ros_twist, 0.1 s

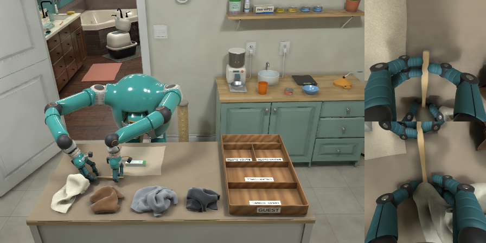R 629 -126 823, 1 50 -87, 100 -2 0, 25, tips 0 -22 146, 12 20 147, -12 21 147. L 623 -5 804, 0 0 -100, 100 3 0, 7, tips 0 12 129, 12 -11 130, -12 -11 130. Base. Camera 1940 464 1878, -87 -9 -48, -8 100 -3

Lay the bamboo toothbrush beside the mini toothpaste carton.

right_twist: {linear: {x: 0.000, y: 0.000, z: 0.000}, angular: {x: 0.00, y: 0.00, z: 0.00}}
right_gripper: {position: 0.025}
right_thumb: {thumb_x: 0.000, thumb_y: 0.000, thumb_z: 0.000}
right_index: {index_x: 0.000, index_y: 0.000, index_z: 0.000}
right_middle: {middle_x: 0.000, middle_y: 0.000, middle_z: 0.000}
left_twist: {linear: {x: 0.000, y: 0.027, z: 0.002}, angular: {x: 0.00, y: 0.00, z: 0.00}}
left_gripper: {position: 0.000}
left_thumb: {thumb_x: 0.000, thumb_y: 0.000, thumb_z: 0.000}
left_index: {index_x: 0.000, index_y: 0.000, index_z: 0.000}
left_middle: {middle_x: 0.000, middle_y: 0.000, middle_z: 0.000}
cmd_vel: {linear: {x: 0.000, y: 0.000}, angular: {z: 0.00}}
